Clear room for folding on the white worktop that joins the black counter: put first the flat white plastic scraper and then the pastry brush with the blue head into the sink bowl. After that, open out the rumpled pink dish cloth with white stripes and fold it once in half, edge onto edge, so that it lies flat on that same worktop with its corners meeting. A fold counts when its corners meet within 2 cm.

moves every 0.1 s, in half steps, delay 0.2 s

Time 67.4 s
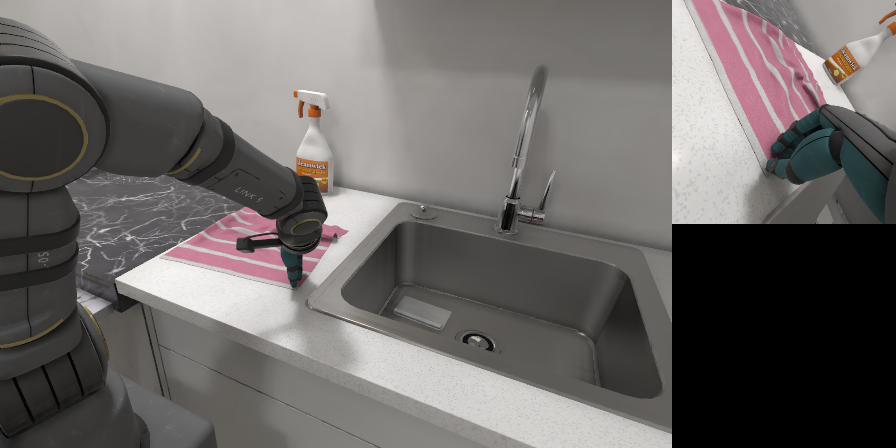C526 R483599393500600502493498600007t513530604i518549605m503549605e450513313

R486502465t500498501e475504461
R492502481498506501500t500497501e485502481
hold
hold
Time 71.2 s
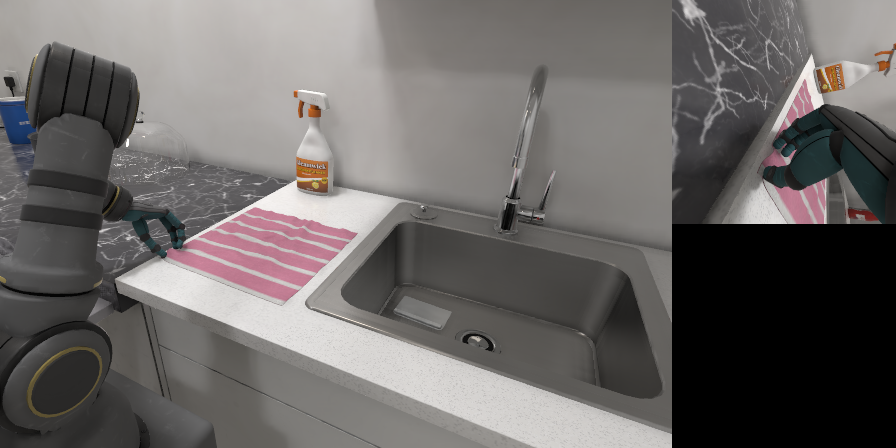C526 R420598419541590486547492588020t511523605i518555606m503555605e438518352

Rt501505500i500492499m500495500
Rt501505500i500494500m500495500
Rt500505500i500493500m500495500
Rt500505500i500492499m500495500
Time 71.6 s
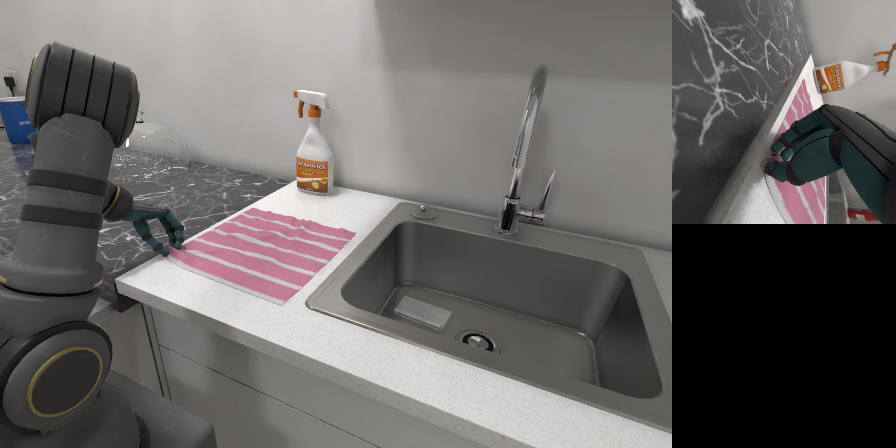C526 R420598420541590487547491588009t512528605i517550606m503549605e438518352

Rt500506500i501490498m500495500
Rt500506500i500491497m500495500
Rt500507499m500494499
Rt500508498i499495498m500497498
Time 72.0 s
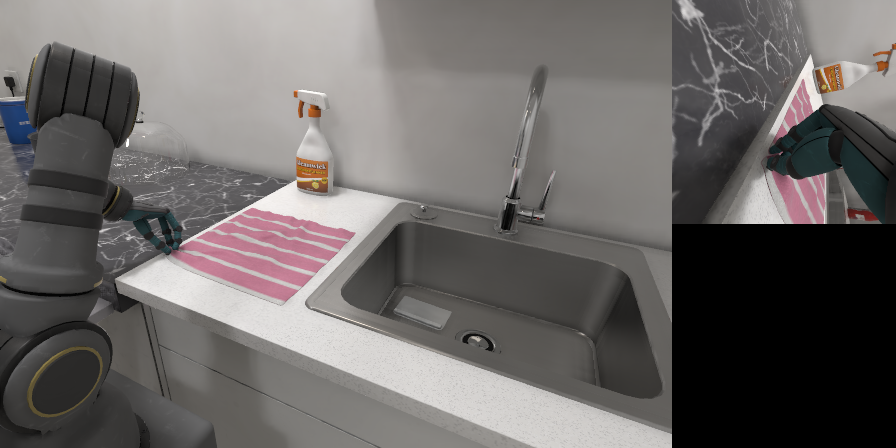C526 R420598420541590487547491588000t513532605i518546607m503544606e438518352

Rt501514495i499490496m501495497
Rt502521492i499485494m501493496
Rt503523490i498483493m501491495
hold
hold
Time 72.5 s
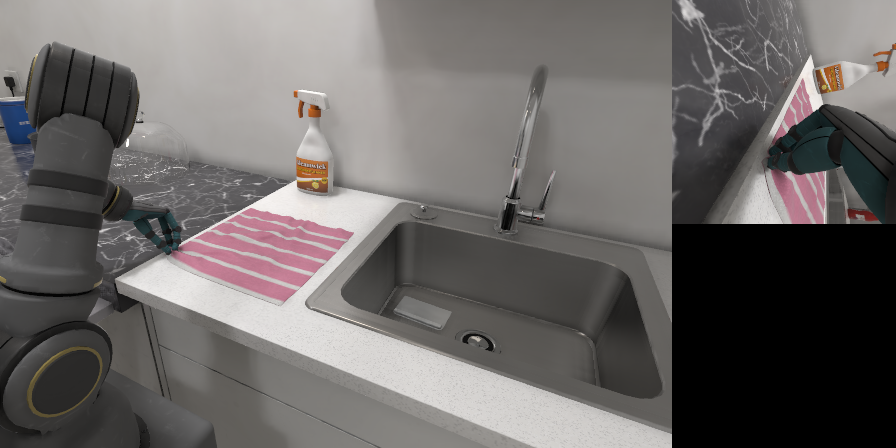C526 R420598420541590487547491588000t512534606i516544606m504543606e438518352

hold
Rt503523490
hold
R504496498500500504500
R510476493501498511500
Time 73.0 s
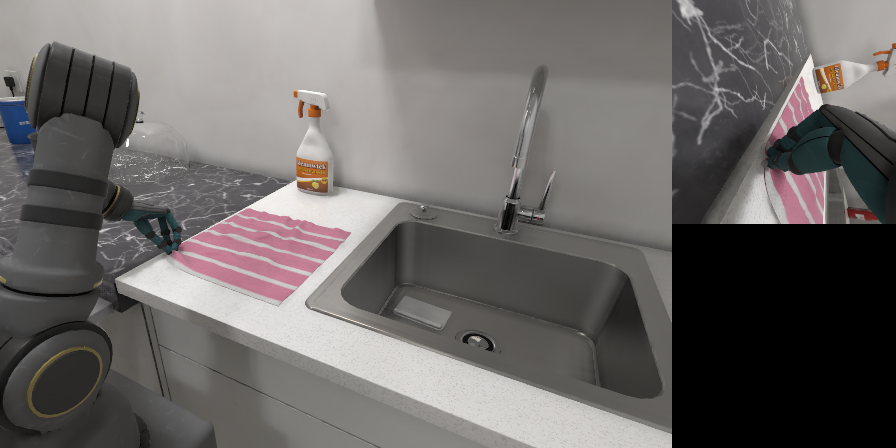C526 R421598419541590487548491588000t512534605i519542605m504543606e438517352

R521456489506498515500
R533440480508498519500t502518493i497489495m500493496
R541440476506500520500t502516495i497490496m500493497
R547450470507498526500t502518493i497488495e363480351
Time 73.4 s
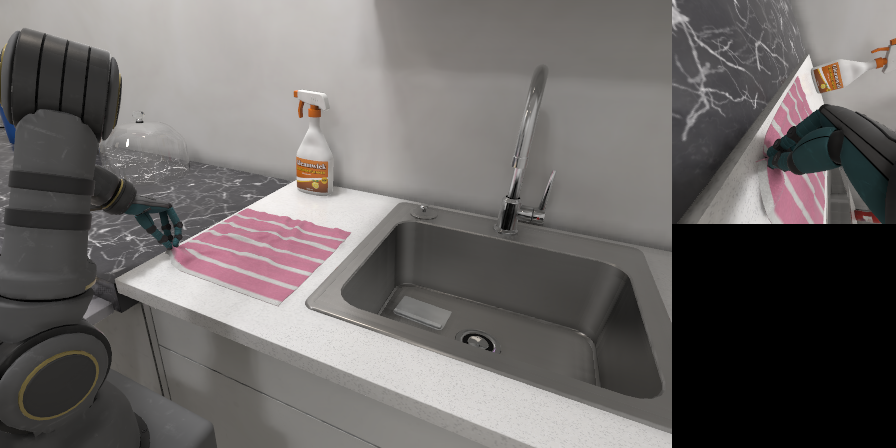C526 R422594418535593489547493588000t512534605i519542605m504543606e437514346

R553458472514498535500t503520492i498487494m500492496
R562456471524498544500t503522491i499485493m500491495
R576450464527498551500t504523490
R593456453528496556500
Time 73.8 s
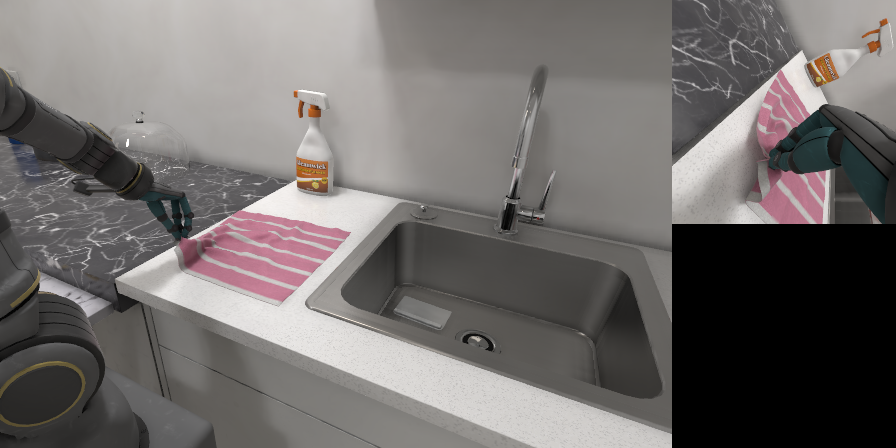C526 R430586413519598494547496588000t511535605i516542605m504542606e418510322

R604466444529496562500e547508423
R612482442530496564500e559506441
R614496441529496562500
R610514443527496558500
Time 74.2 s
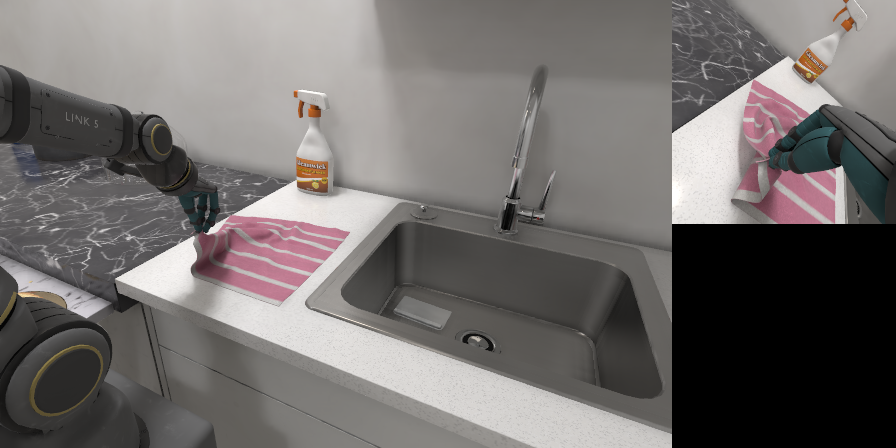C526 R444579405485598511547497588000t511535605i517542606m503542606e419512305

R604530444524496557500
R597542448522498554500
R587548455521498548500
R578550460518500538500
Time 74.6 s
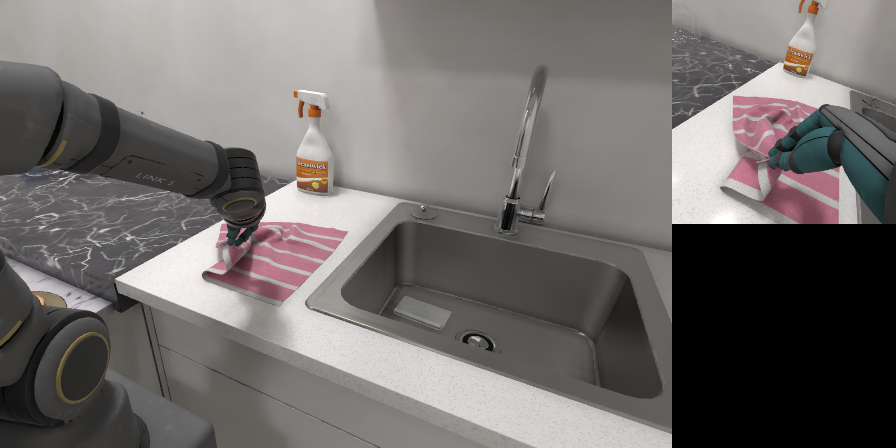C526 R461581396451583525545500590000t511535605i517543606m503542606e431512301

R572550466516500525500e515504710
R565548470511500517500e526530704
R552548474509500513500e545546660
R537544480508500514500
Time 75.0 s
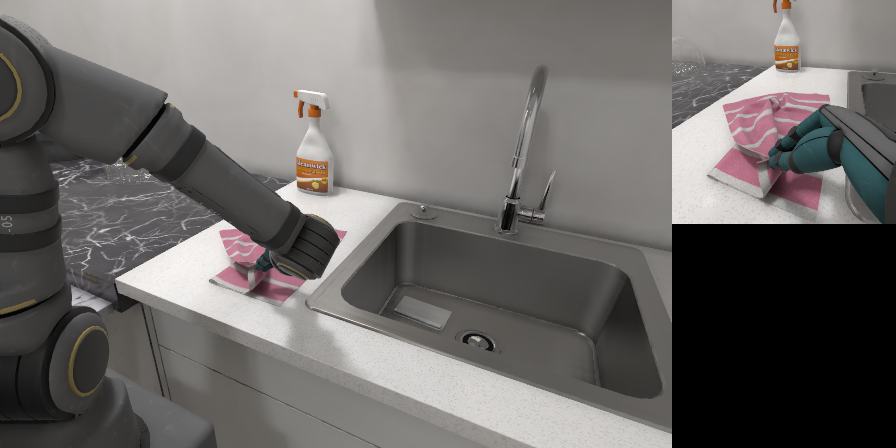C526 R473589389434568532543500590000t511535605i517542606m503542606e437510326

R521528489t503521491
Rt503520492i499487494m501492496
Rt502514495i500490496m501494497
Rt502512496i499492497m501495497
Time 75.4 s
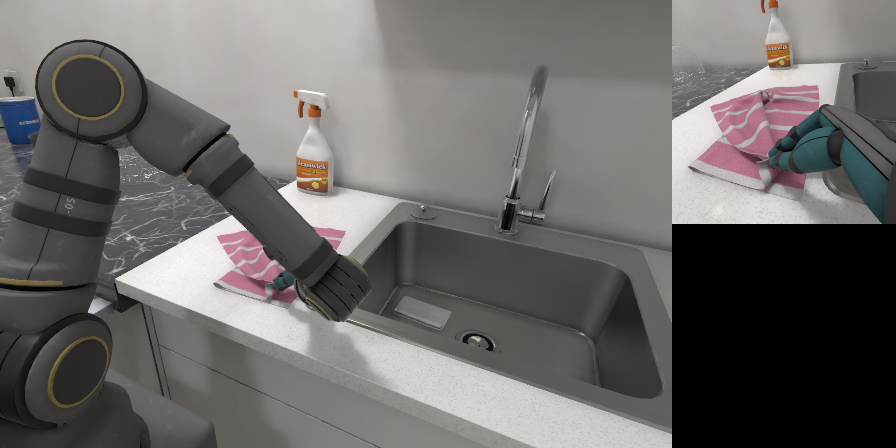C526 R479595386429562534543499590000t511535605i517542605m503542606e444517348

hold
Rt501511496i498493497m501496497
Rt501501499i500502500m500504499
Rt501486500i500516501m500517501
Rt502481500i500522500m500519500
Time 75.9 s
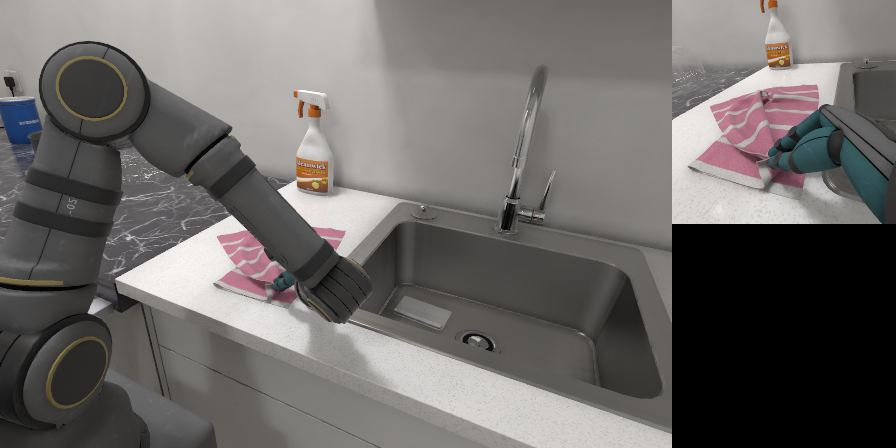C526 R479596386429562534543500590000t512535605i518543606m503543606e445517349

Rt501478499i499519499m500514499
Rt500486499i500512499m500511499
Rt500493499
Rt500498500i500502500
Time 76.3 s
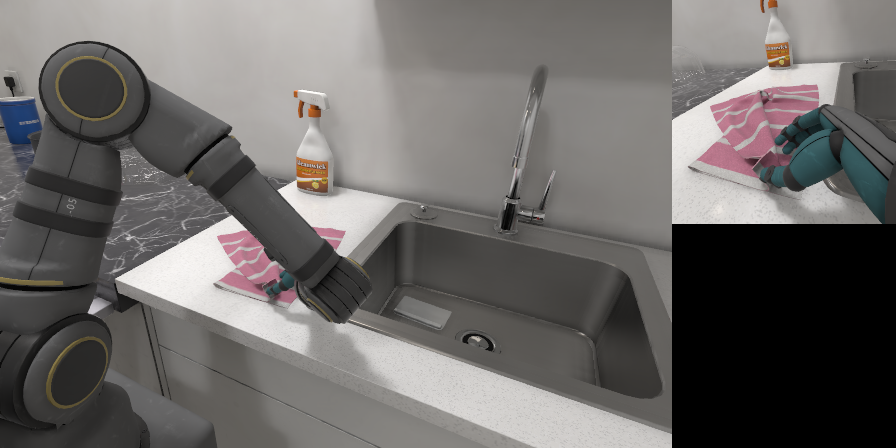C526 R479596386429562534544500590034t513516605i518563606m503561606e445517349

hold
hold
R504496498
R514484492
R520466491
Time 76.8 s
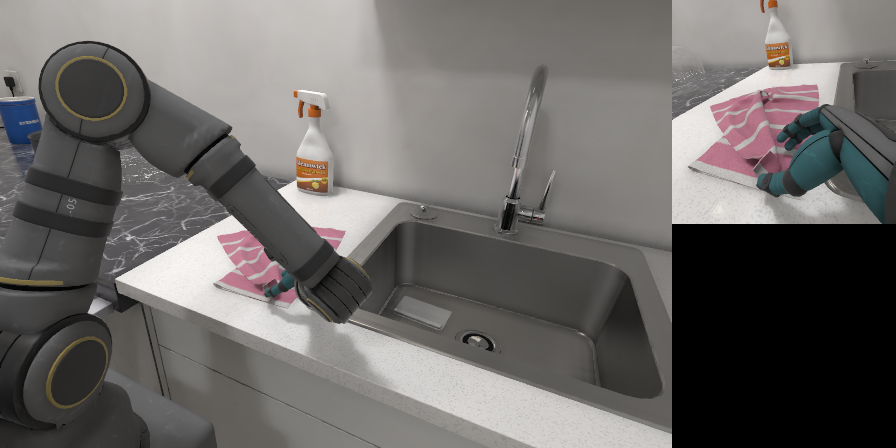C526 R479596386429562534544500590042t513512605i518567605m503567606e445517349

R513444500
R497434515498500496500
R480446531494498485500
R469466544489496472500
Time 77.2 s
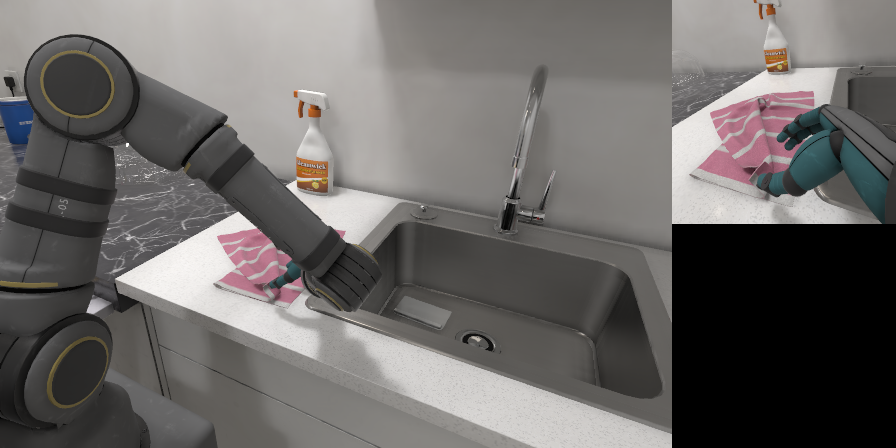C526 R482589385429562534544500590042t513512605i518567605m503567606e444516346

R457482559485492463500
R445486575483492455500
R434486592481492447500
R428484602481492440500
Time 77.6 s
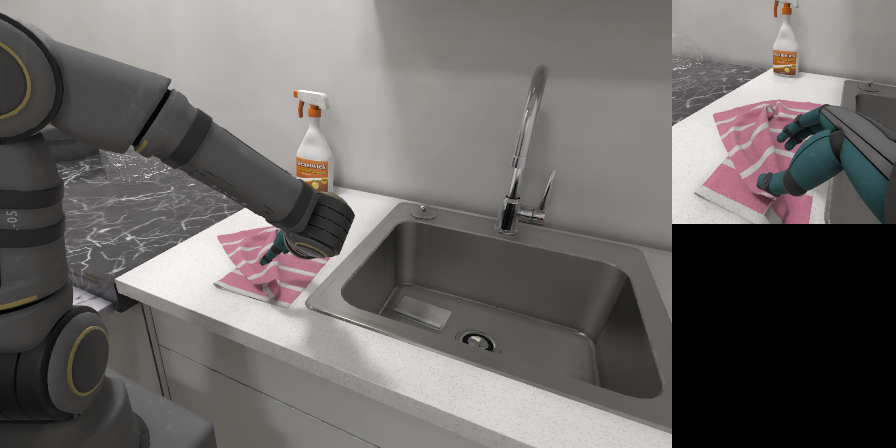C526 R476584393439575527540500591042t513512605i518567605m503567606e437510329

R423482610481490435500
R421482611480490438500
R421486606482490441500
R430490594483492448500
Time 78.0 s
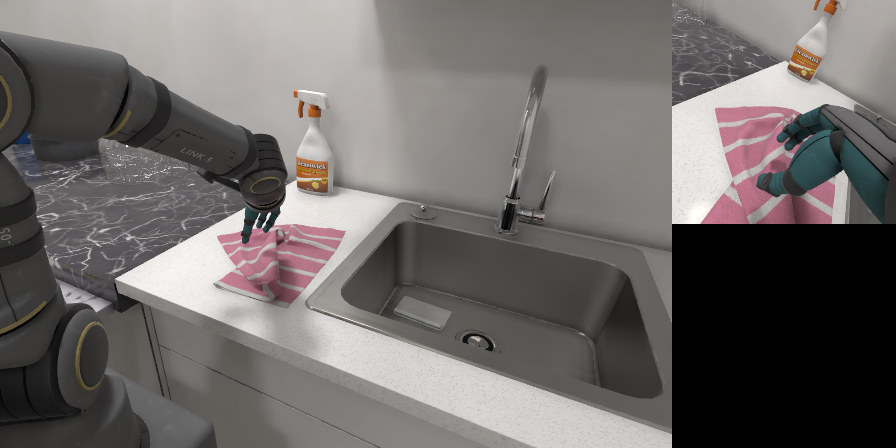C526 R464582410468594513535499594042t513512605i518567605m503567606e436509316

R446492572488494461500
R465494548493496474500
R484498525497498486500
R496500509499500494500
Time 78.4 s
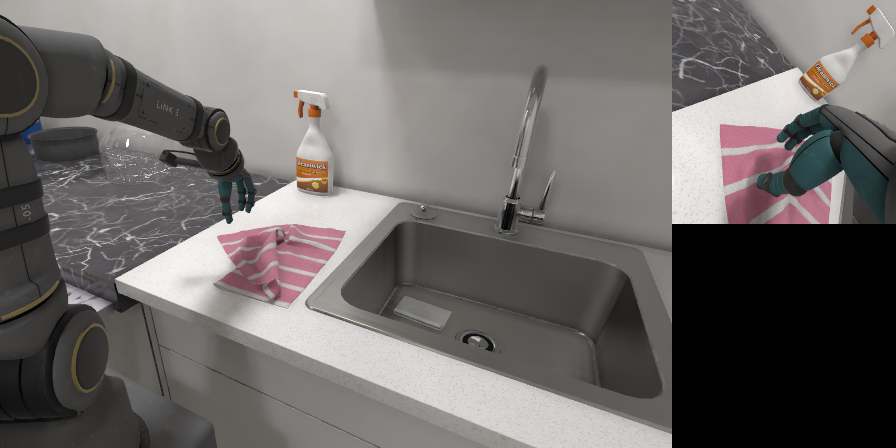C526 R453580425496600503529499596042t513512605i518567605m503567606e432509325

hold
hold
R502500499
R499504503499500498500
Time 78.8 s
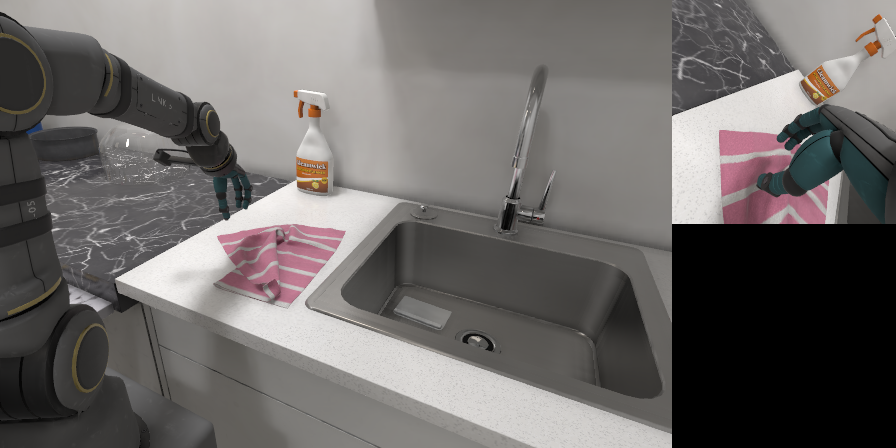C526 R452580427501600502529498596042t513512605i518567605m503567606e431509328

R491512514499498494500
R481526528498496488500
R470548541497496481500
R466564546497494477500
R472574537
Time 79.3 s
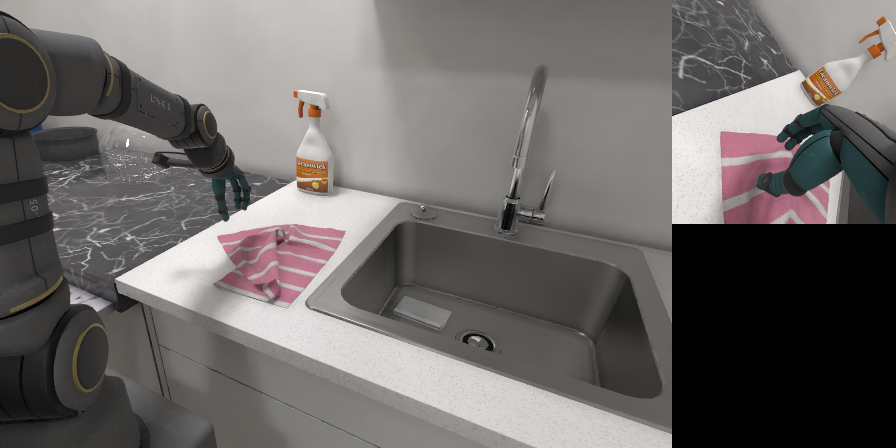C526 R451582429504600501528498596042t513512605i518567605m503567606e431509330

R485572522
R495558507
R498540501
R500520500
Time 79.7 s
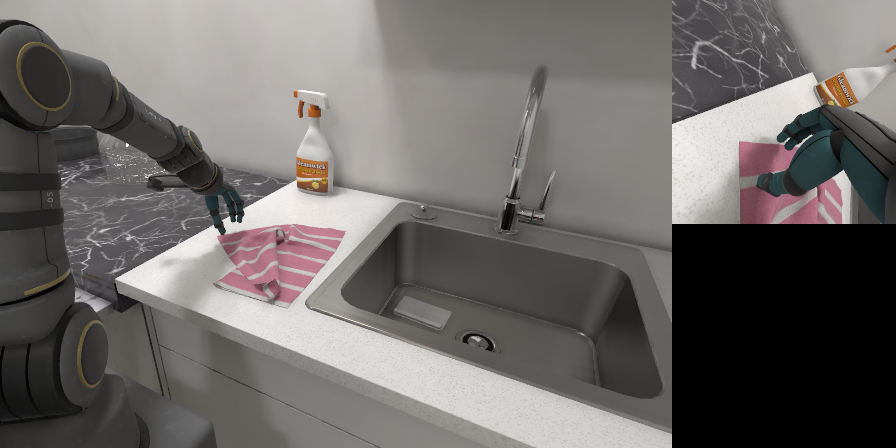C526 R446594436514599500525497597042t513512605i518567605m503567606e428512340

hold
R504504498
hold
hold
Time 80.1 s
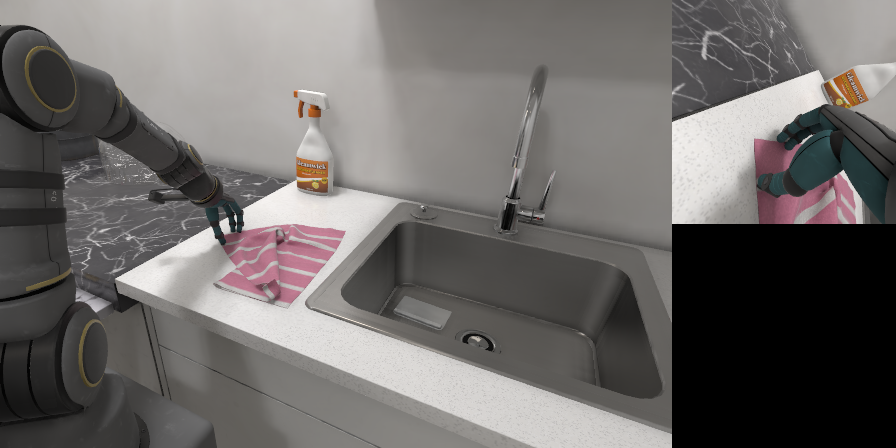C526 R446599436514599500525497597042t512512604i518567605m503567606e427513343

Rt501504500i500496500m500495500
Rt501506500i500495500m500494500
Ri500495500m500494500
Ri500494500m500494500
Rt501504500i500495500m500494500
Rt501504500i500494500m500494500
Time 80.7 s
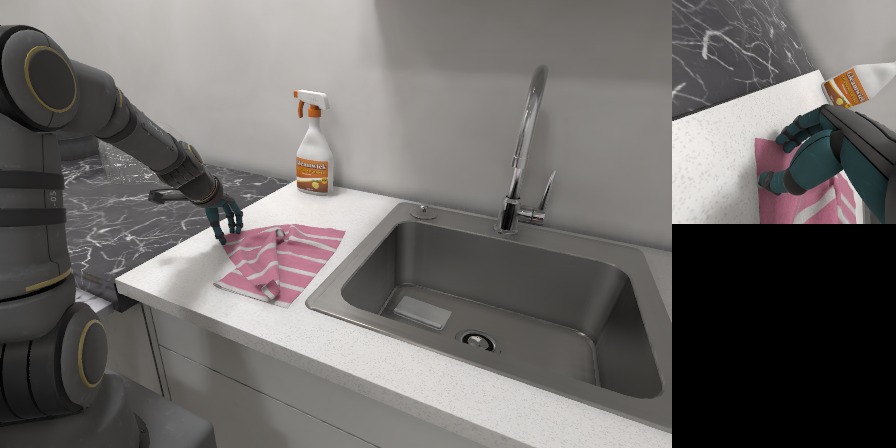C526 R446599436514599500525497597034t512515604i518562605m503562606e427513343

Rt501504500i500494500m500494500
Rt501505500i500494500m500494500
Rt501505500i500494500m500494500
Rt501505500i500494500m500494500
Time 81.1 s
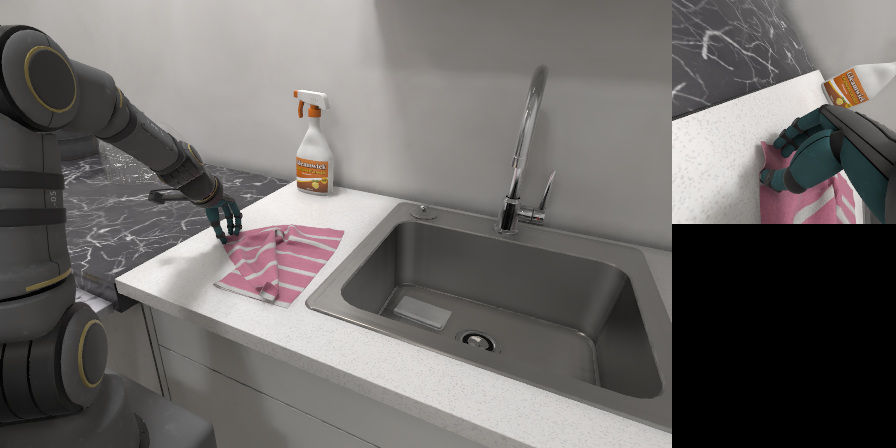C526 R446599436514599500525497597025t512518604i518556606m503554606e427513343

Rt501505500i500494500m500494500
Rt501505500i500493499m500494499
Rt501505500i500493499m500493499
Rt501506500i500494500m500494500
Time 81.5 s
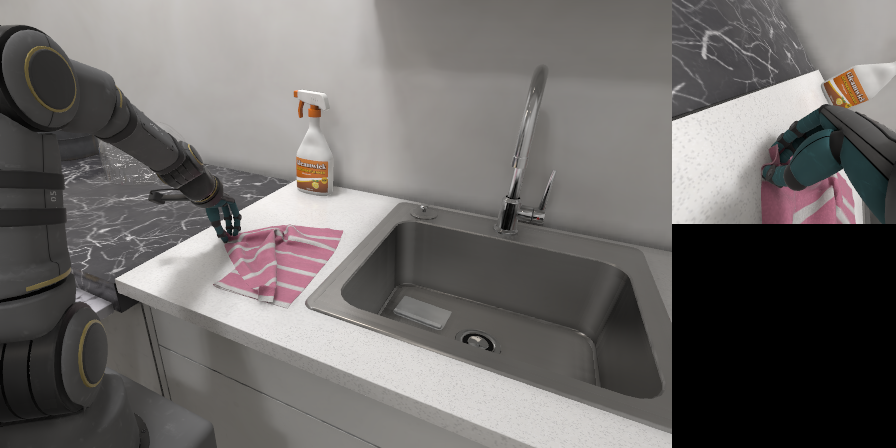C526 R446599436514599500525496597013t512522605i518549606m503547606e427513343

Rt501506500i500496500m500495500
Rt501506500i500495499
Rt501506500
Rt501504499m501498499
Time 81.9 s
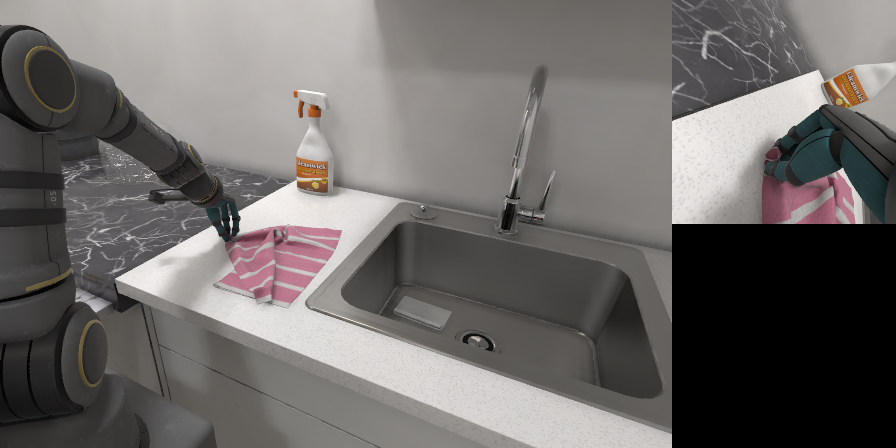C526 R446599436514599500525496597001t512528605i518542606m503540606e427513343

Rt502515495i498491496m501494497
Rt503525489i497485492m501491495
Rt504530486i497481490m501490494
hold
Ri497482490
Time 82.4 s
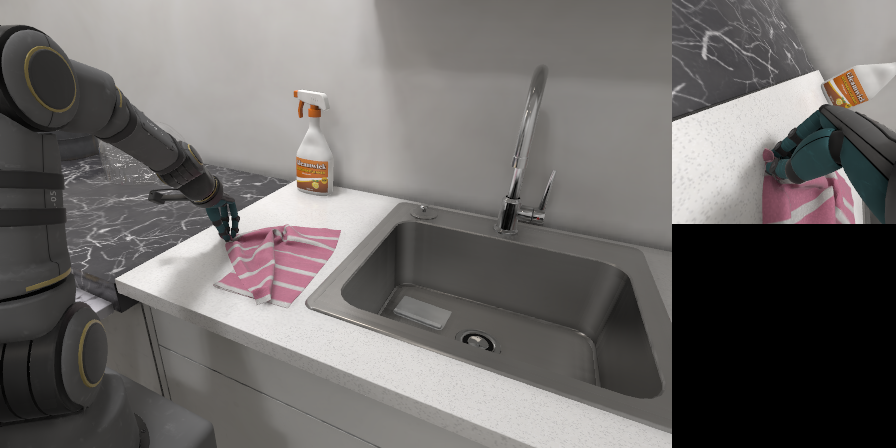C526 R446599436514599500525496597000t511528605i517540605m504539606e427513343

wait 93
R510486502502500504500
R517466502503500510500
R530440505505498513500
R541428505508498519500
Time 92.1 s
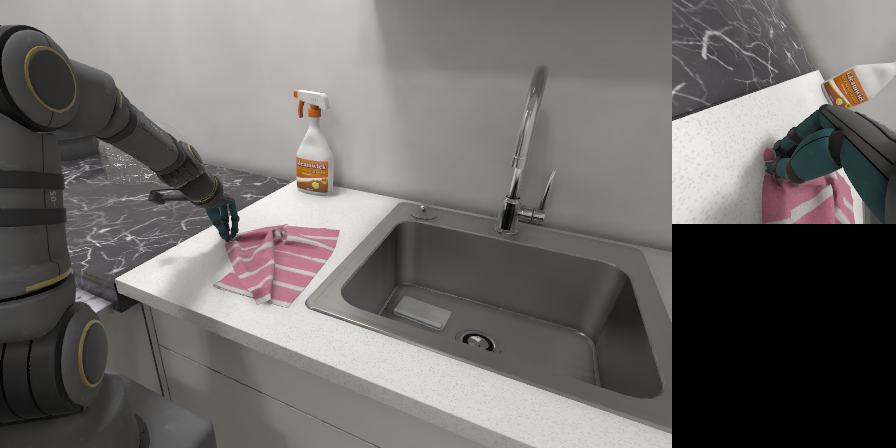C526 R446598436514599500525496597000t511529605i518539605m504539606e427513343

R557430506511496528500
R572438507515496540500
R588446512518494550500
R602452516520494555500
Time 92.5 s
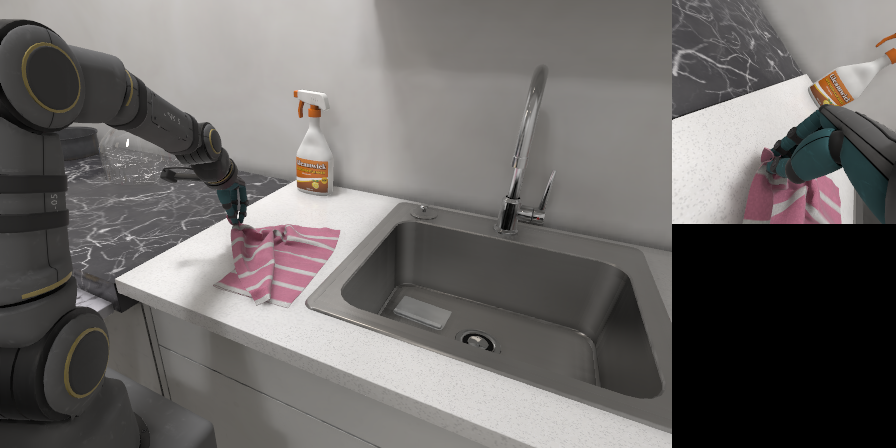C526 R452588437503600504525495597000t511529605i518539604m504539606e432511338

R610466518523492556500
R616484517525492555500
R613508516524494553500
R609530517521494552500
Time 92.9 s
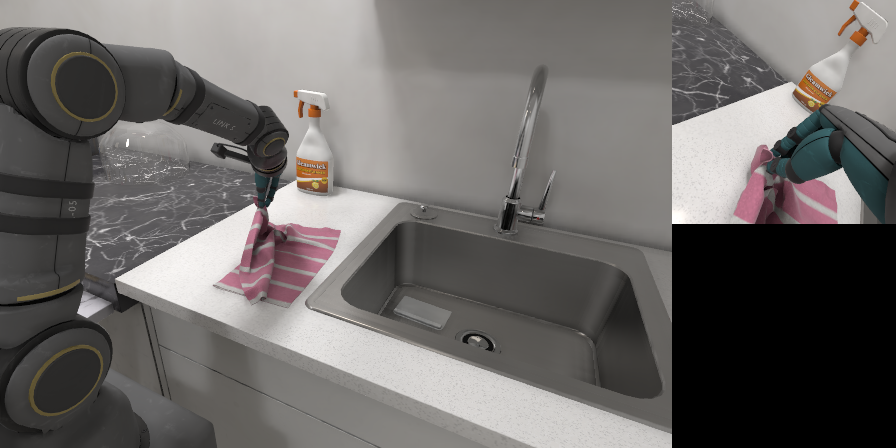C526 R467579439472595514524493597000t511529605i518539604m504539606e441513341

R596546514519496549500
R584554512517496541500
R571558510513498532500
R561560508510498522500
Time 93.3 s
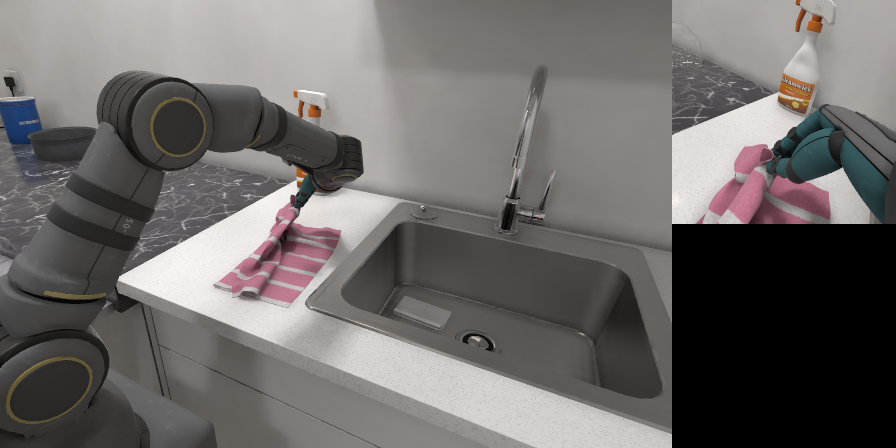C526 R485582442444580523523488597000t511529605i518539604m504539606e458524351

R547554507506498515500
R536546503506500511500
R520530503504500507500
hold
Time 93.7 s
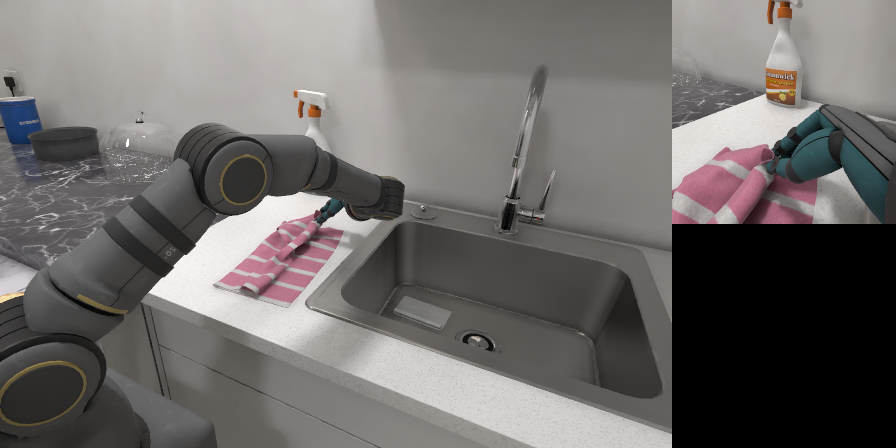C526 R496592444432568527523485596000t511529605i518539604m504539606e471538356

R503504501
hold
hold
hold
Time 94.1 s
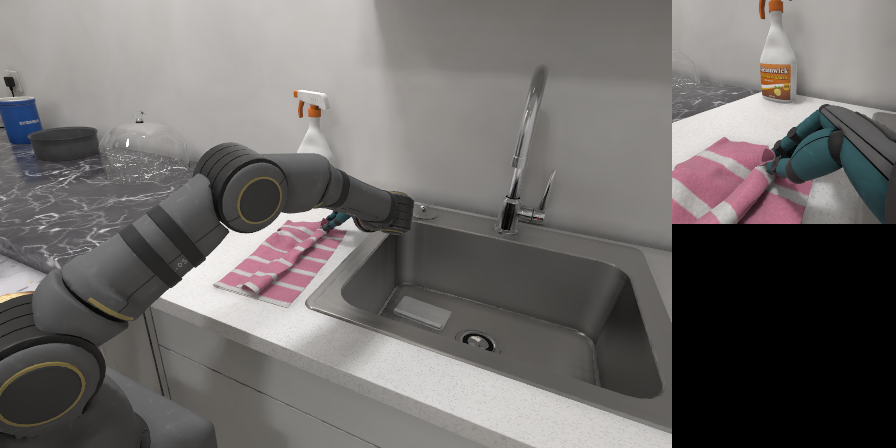C526 R499596444430565528523484596000t511529605i518539604m504539606e474542357

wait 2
R504504498
R507506496t504523490i498489494m500495496
R516492491t502508497i500503500m499507499
R521472489t502495500i500515502m500516500e497498499
R515448481t502490500i500516501
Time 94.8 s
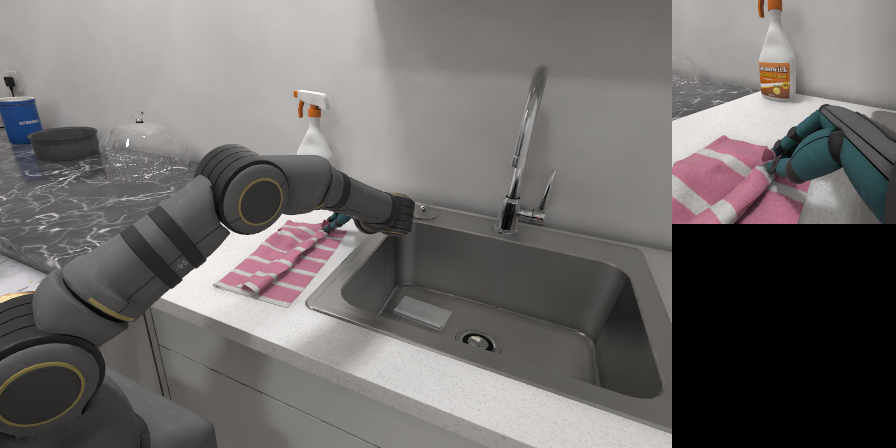C526 R499596444430566528524484596000t511530605i518540605m503540605e474543357

R500438479499498498500t502487500i499517499m501513500
R489446479500488487500t500493500i499508499m500506500
R482460483499476473500t500498500i500503500
R479474486502464461500
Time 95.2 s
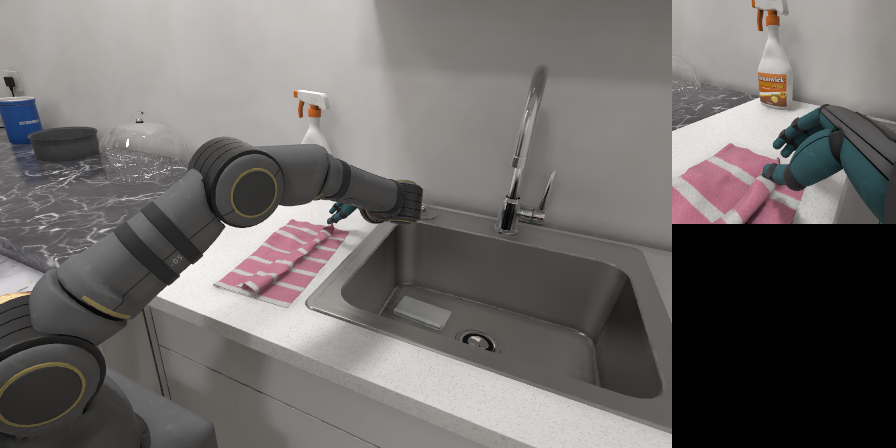C526 R501588440430566527523484596023t513521604i518557605m504556605e473540355

R478480489502458453500i500499500
R478484489500454450500
R476484488499452448500
R474486485501452447500
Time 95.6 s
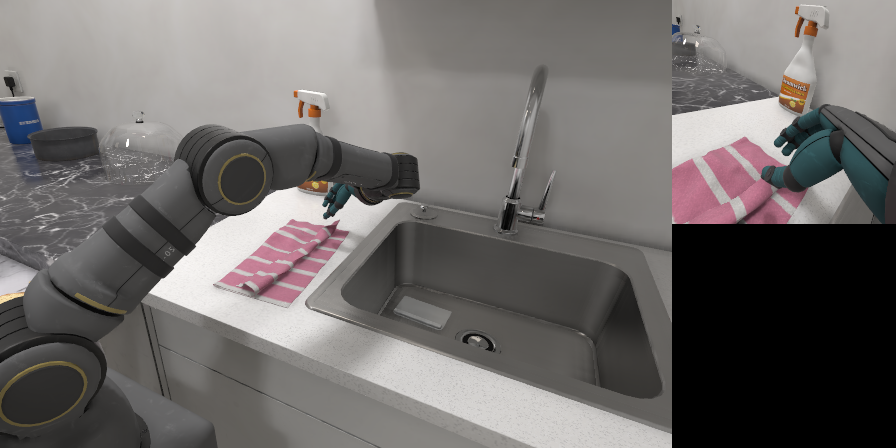C526 R498584438443581515498481598025t513521604i518558605m503558605e470536355

R471486484501452447500
R471486484501452447500
R471486484499454448500
R472488486499456451500
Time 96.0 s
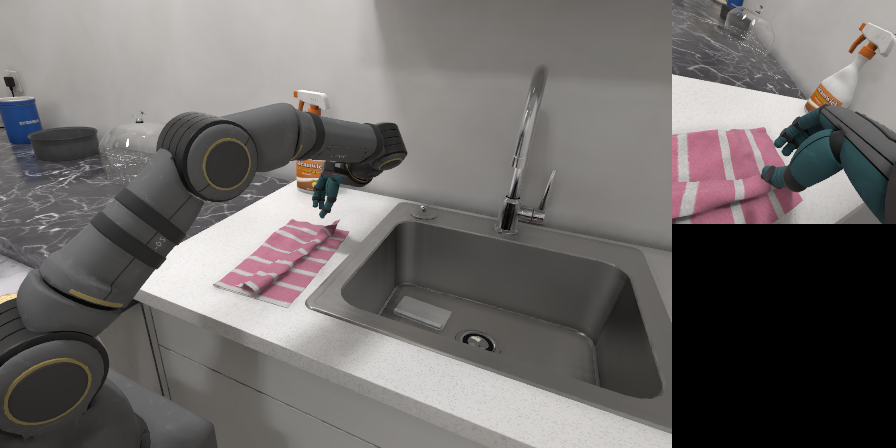C526 R494582435470595502465487593025t513521604i518558605m503558605e465533356

R475490486500462457500
R484494491500474470500
hold
R499498498
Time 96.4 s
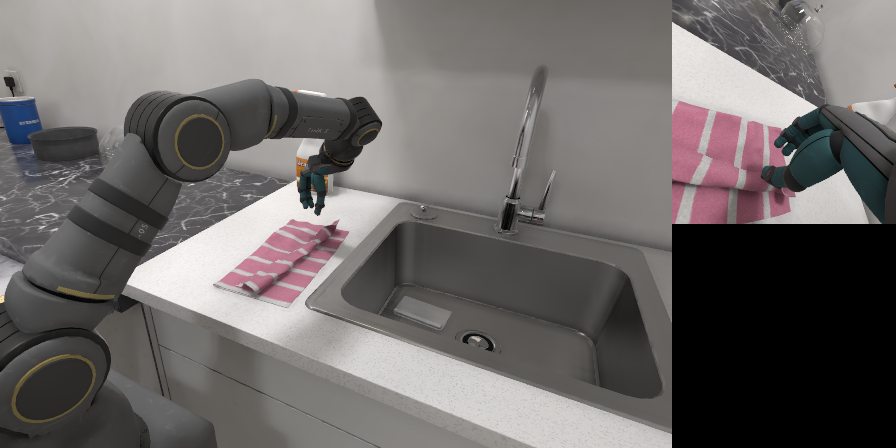C526 R490580432500600498440501580025t513521604i518558605m503558605e457526355

hold
hold
hold
R500508513505482497500t500502500i500498500m500497500
R498518526511464494500t500504500i500496500m500495500
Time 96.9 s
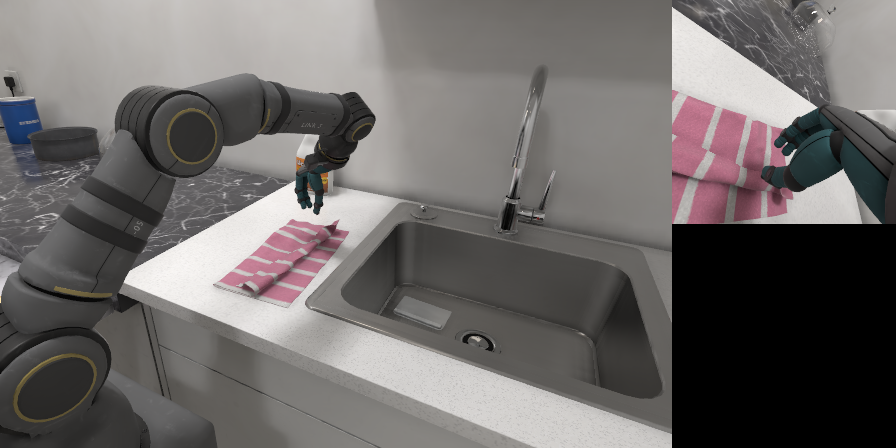C526 R490580432502600498438503579025t513521604i518558605m503558605e457526355

R497526536517448489500m500495500
R496530539518442488500t500504500i500496500
R496534534517444489500t500499500i500501500m500499500
R496540531513454491500t500506499i500496499m500497499
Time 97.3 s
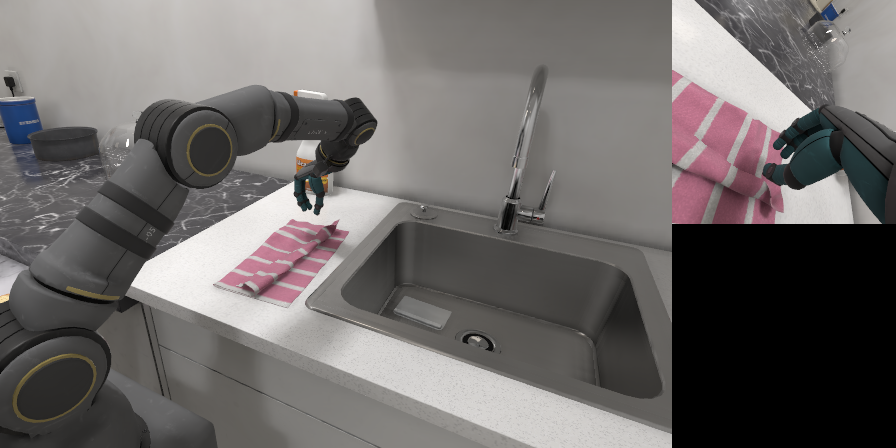C526 R490583436506600505423501564017t513524604i518554605m503553605e460530358

R497550524510472493500t499501500i500498500m500499500
R498560517t500505499i500497499m500498499
R500556509t501513495i500492497m500496498
R499544503t500501500i500500501m500499500
